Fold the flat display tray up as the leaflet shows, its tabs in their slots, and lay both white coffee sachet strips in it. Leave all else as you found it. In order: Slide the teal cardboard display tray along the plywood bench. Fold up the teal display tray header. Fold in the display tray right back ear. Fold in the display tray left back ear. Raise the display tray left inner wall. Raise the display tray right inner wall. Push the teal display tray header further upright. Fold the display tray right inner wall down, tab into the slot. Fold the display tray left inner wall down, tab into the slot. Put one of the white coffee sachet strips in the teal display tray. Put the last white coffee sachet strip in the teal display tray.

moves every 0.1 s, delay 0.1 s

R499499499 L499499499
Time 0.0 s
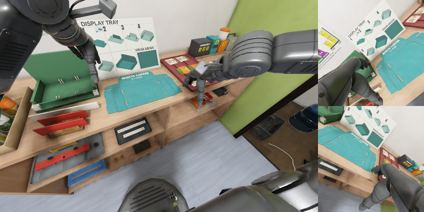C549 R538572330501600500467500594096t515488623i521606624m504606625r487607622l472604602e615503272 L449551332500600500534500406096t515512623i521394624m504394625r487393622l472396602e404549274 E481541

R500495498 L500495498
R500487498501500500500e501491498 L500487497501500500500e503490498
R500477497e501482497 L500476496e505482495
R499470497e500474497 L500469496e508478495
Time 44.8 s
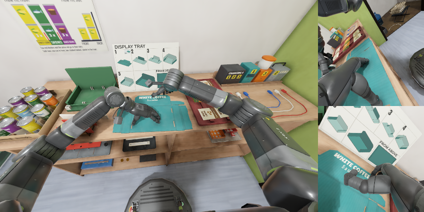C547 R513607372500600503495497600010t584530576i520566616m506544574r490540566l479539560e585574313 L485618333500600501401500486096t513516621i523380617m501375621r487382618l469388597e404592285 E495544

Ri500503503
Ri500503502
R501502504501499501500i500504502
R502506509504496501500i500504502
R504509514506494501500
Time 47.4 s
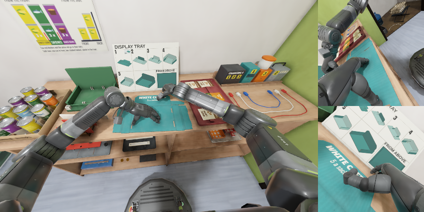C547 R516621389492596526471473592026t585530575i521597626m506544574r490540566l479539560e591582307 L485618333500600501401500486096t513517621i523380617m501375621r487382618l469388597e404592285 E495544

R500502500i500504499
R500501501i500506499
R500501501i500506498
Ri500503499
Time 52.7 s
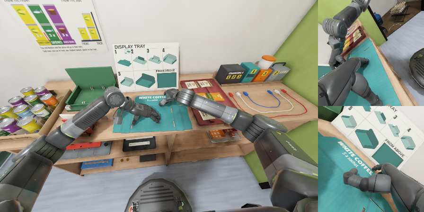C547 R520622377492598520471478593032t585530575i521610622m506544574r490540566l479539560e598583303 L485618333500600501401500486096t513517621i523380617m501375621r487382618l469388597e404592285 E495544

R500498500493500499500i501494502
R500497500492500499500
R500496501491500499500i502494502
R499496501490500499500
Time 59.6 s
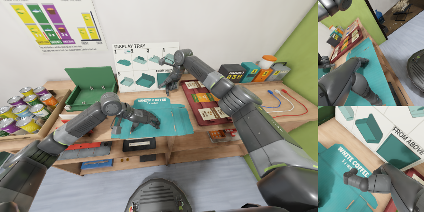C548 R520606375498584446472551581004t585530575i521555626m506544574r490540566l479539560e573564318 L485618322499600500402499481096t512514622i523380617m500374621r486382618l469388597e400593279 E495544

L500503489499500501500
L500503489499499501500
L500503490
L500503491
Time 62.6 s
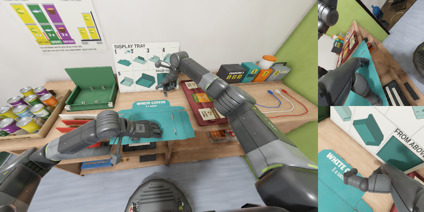C548 R516610378498586449475549584004t585530575i521554626m506544574r490540566l479539560e569565318 L487618311495596526401499484096t513515622i523380617m503376621r486382618l469388597e397597273 E495544

Lm502501501
Lm503502501
Lm504503502
Lm504503502
R500498500 Lm504504502
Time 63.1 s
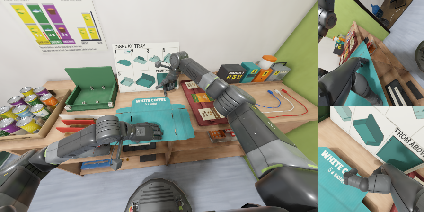C548 R516610378498586449475549584004t585530575i521554626m506544574r490540566l479539560e569565318 L488619310494595530401499485096t514515622i523380617m504376622r486382618l469388597e397597273 E495544

R499499503499501499500 Lm504505502
R498499506498502498500 Lm503505502
R497501507497502498500
R496502505498502498500 Lm497499499
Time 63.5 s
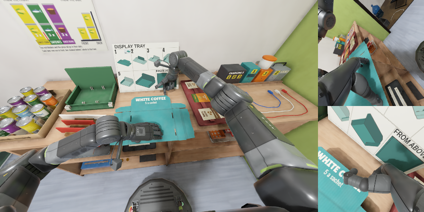C548 R515610380498584447478552583004t585530575i521554626m506544574r490540566l479539560e564563319 L488619310495595529401499485096t514514622i523380617m506377622r486382618l469388597e396597272 E495544

R496505503498502498500 Lm495499499
R497506501 Lm493498498
R499504500499501499500 Lm494499499
Lm497500500
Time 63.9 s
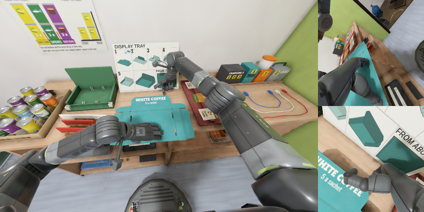C548 R515612381499584445480554582004t585530575i521554626m506544574r490540566l479539560e560562319 L488619310494596529401499485096t514514622i523380617m500375621r486382618l469388597e397597273 E495544

Lm502501501
R501499499 Lm505501501
R500499499 L500499499m509503502
Lm509504503
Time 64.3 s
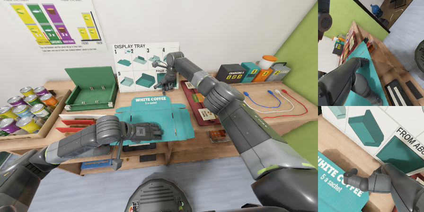C548 R514612381499584445481554582004t585530575i521554626m506544574r490540566l479539560e559562319 L488619310494595529401498485096t514514622i523380617m503375621r486382618l469388597e397597273 E495544

R499500498 Lm509506503
R499503498499501499500 Lm505507503
R498506497 Lm501507502
R498507496498501499500 Lm494505501
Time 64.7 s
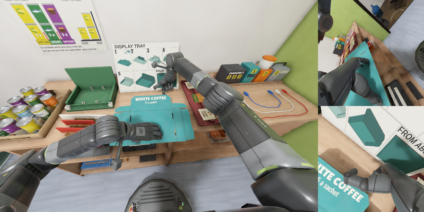C548 R514613381499583444482555582004t585530575i521554626m506544574r490540566l479539560e558562319 L488619310495596529401499485096t514514622i523380617m510378623r486382618l469388597e397597272 E495544

Lm491503500
R500501498 Lm491500499
Lm491497499
L501499499500500500500m493495499
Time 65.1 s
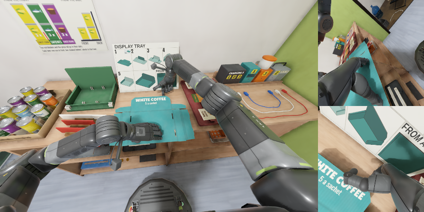C548 R513615380499582443482556581004t585530575i521554626m506544574r490540566l479539560e557563319 L488619310495596529401499485096t514514622i523380617m500378622r486382618l469388597e397597273 E495544

L501499499m498496499
Lm504499500
Lm506501500
Lm505502501
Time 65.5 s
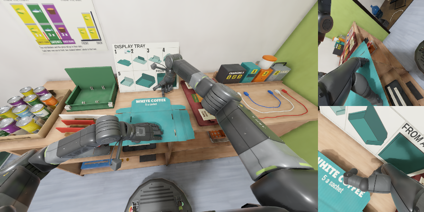C548 R513615380499582443482556581004t585530575i521554626m506544574r490540566l479539560e557563319 L488619310495596529401499485096t514514622i523380617m501375621r486382618l469388597e397597272 E495544

R501499498
R500501496499501500500
R499504493
R498505492499501500500
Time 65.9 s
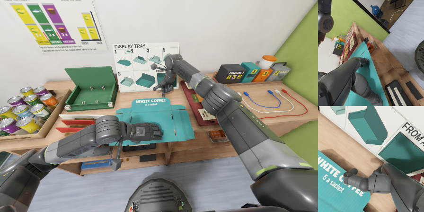C548 R513615379499582443483556581004t585530575i521554626m506544574r490540566l479539560e558564319 L488619310495596529401499485096t514514622i523380617m504376622r486382618l469388597e397597273 E495544

R499505491499501500500 Lm501500500
R500502491
R500500489
R499499488
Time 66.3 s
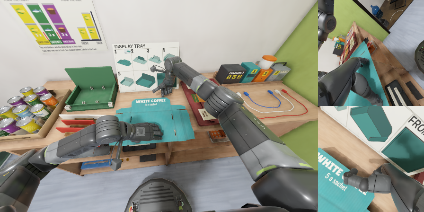C548 R513617375498581442484557580004t585530575i521554626m506544574r490540566l479539560e562566319 L488619310495596529401499485096t514514622i523380617m504376622r486382618l469388597e397597273 E495544

R499499488
R499499489
R500499490 Lm500501500
hold
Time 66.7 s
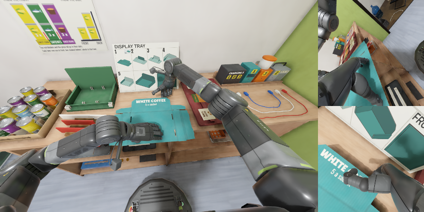C548 R512617371498581442484557581004t585530575i521555626m506544574r490540566l479539560e566569318 L488619310495596529401499485096t514514622i523380617m504377622r486382618l469388597e397597273 E495544

hold
R500499498i500499499 Lm499500500
hold
Ri501498499
L500497499
L500493499
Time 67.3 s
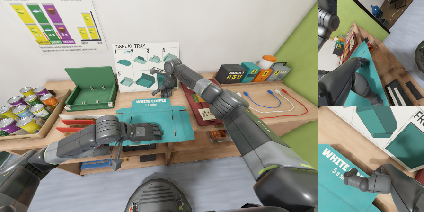C548 R512617371498581442484557580004t585530575i522554625m506544574r490540566l479539560e566569318 L488618310495596529401499485096t515515622i523380617m503377622r486382618l469388597e397597273 E495544

Ri500499500 L500491502m501500500
Ri499500501 L501492505
Ri498500501 L501495505
Ri498501501
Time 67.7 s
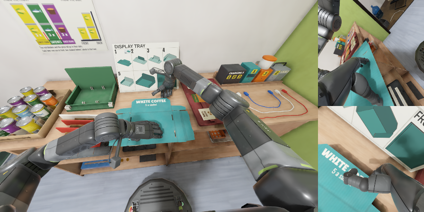C548 R512617371498581442484557580004t585530575i521554626m506544574r490540566l479539560e566569318 L488616311495596529401499485096t515514622i523380617m504377622r486382618l469388597e397596274 E495544

Ri500501500 L500499500
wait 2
L499499499
L498499500
L498499503
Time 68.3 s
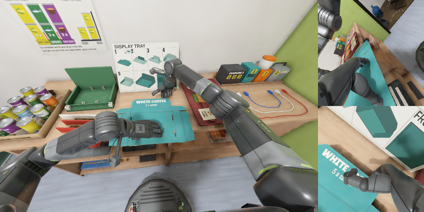C548 R512617371498581442484557580005t585530575i521555626m506544574r490540566l479539560e567569318 L487616311495596529401499485096t515514622i523380617m504377622r486382618l469388597e396595274 E495544

L498499507
L498498510501501501500
L498498511
L499498510
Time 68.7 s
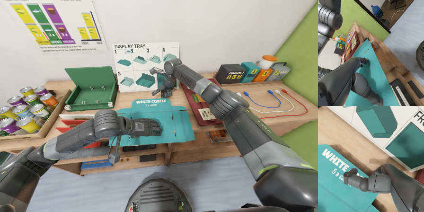C548 R512617371498581442484557580005t585530575i521555626m506544574r490540566l479539560e567569318 L486616315494595530401498486096t515514622i523380617m504377622r486382618l469388597e396594275 E495544

L499498510
L499498510
L499498510501500500500
L499499510
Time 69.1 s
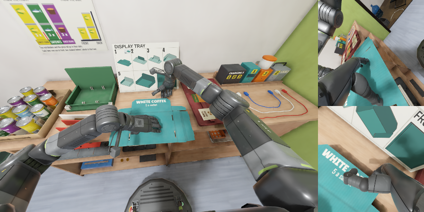C548 R512617371498581442484557580005t585530575i521555626m506544574r490540566l479539560e566569318 L486615319494595530401498486096t515514622i523380617m504377622r486382618l469388597e397594276 E495544

L498499510
L498500510
L499501509
L500505506
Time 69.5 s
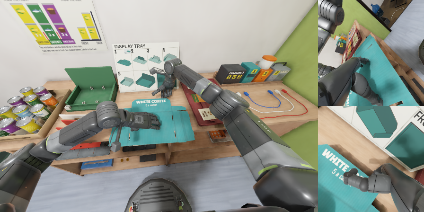C548 R512617371498581442484557580005t585530575i521555626m506544574r490540566l479539560e567569318 L485616323494595530401499486096t515514622i523380617m504377622r486382618l469388597e397593277 E495544

L501507503
hold
Ri500499499 L500502499
Ri500497499 L500502499500501500500m499500500
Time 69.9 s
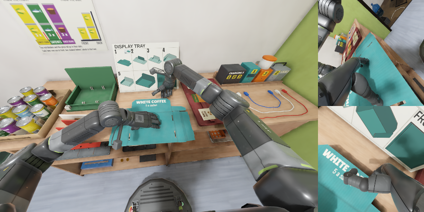C548 R512617371498581442484557580005t585530575i521556626m506544574r490540566l479539560e567569318 L485617324494595531401499486096t514515622i523380617m504377622r486382618l469388597e397594277 E495544

Ri500497498 Lm499500501
Ri500496498
hold
Ri501499500 L500503499m501501501
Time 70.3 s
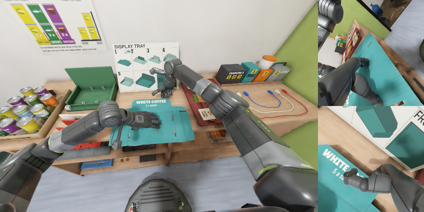C548 R512617371498581442484557580003t585530575i521552624m506544574r490540566l479539560e566569318 L485617324495595531401499487096t514515622i522380617m503376622r486382618l469388597e397594277 E495544

Ri500499501 L500506499
Ri500498500 L500508499
Ri499498500 L499509499
Ri499499500 L499509499m501500499
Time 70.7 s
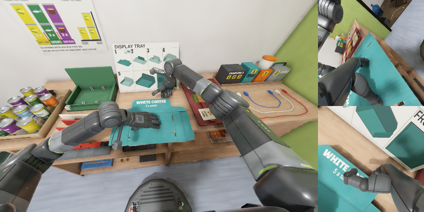C548 R512617371498581442484557580004t585530575i521554625m506544574r490540566l479539560e566569318 L486618324495595531401499487096t514516622i522380617m503377623r486382618l469388597e397594276 E495544

L499509499i501498499m502498498
Ri499498499 L499510500i502496498m503497497
Ri499496498 L499510500i502495497m504498497
Ri500497498 L498510499i503495497m503500499
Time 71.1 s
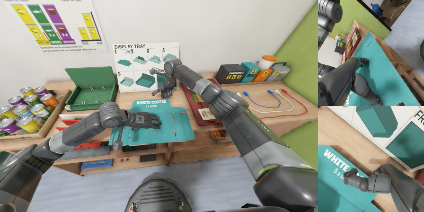C548 R512617371498581442484557580005t585530575i520555626m506544574r490540566l479539560e566569318 L486619325494595531401499487096t513517621i522379617m505375620r486382618l469388597e398594277 E495544

Ri501496498 L498510499i503495497m502503502
Ri501496498 L498510499
Ri501496499 Li498509505m498505504
Ri501497500 Lm496505504
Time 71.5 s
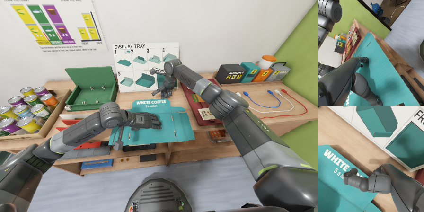C548 R512617371498581442484557580004t585530575i521553624m506544574r490540566l479539560e566569318 L486619325495595532401499487096t512517621i524376615m505375620r486382618l469388597e397595277 E495544

Ri500495499 Lm496505504
Ri499495499 Lm497505504
Ri498496499 Lm499506504
R500497499i498497500 L496511501m502507503
